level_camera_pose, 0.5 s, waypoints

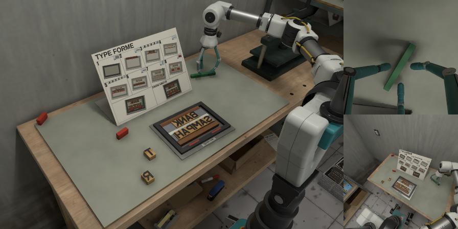R 210 804 1235, 0 100 0, 31 0 -95, 48, tips 0 -31 200, 27 15 200, -26 15 200. Base. Camera 854, 4 67 74, 100 -5 0
R552701559500600500531500405048t500500500i500500500m500500500 B500500500

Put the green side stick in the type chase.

R552707559501600500531500405048m499499499
